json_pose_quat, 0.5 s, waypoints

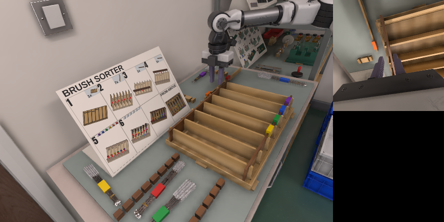R 801 22 933, -1 0 -100, -100 0 1, 26. Base. Camera 455 673 1308, 58 -57 -58, -75 -65 -10
{"arm": {"position": [0.801, 0.022, 0.933], "rotation": [0.002, 0.706, -0.708, -0.004], "gripper": 0.026}, "base": [0.000, 0.000, 0.000]}

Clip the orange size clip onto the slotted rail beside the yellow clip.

{"arm": {"position": [0.850, -0.002, 0.885], "rotation": [-0.003, 0.706, -0.708, 0.002]}}
